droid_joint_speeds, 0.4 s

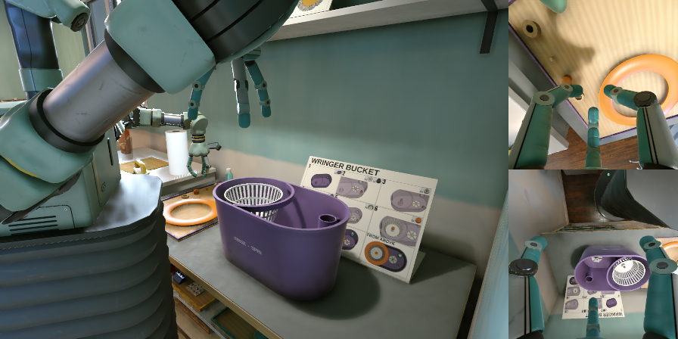R joints 124 31 -77 106 -106 141 120, 361 -127 1280, 0 0 -100, 0 100 0, 142, tips 0 -82 147, 71 41 147, -71 41 147. L joints 110 92 -118 87 -120 98 -89, 334 638 933, 0 -1 -100, 59 -81 1, 37, tips 0 27 147, 23 -13 146, -23 -13 146. Torso joints 397. Base. Camera 269 -629 1332, 23 93 -29, 97 -25 -1

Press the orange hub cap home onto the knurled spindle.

[0.00, 0.00, 0.00, 0.00, 0.00, 0.00, 0.00, 0.00, 0.000, 0.000, 0.000, 0.000, 0.000, 0.000, 0.000, 0.000, 0.000, -0.34, -0.16, -0.19, -0.58, 0.57, -0.56, -0.28, 0.74, 0.000, 0.000, 0.000, 0.000, 0.000, 0.000, 0.000, 0.000, 0.000, 0.000, 0.000, 0.000, 0.000]
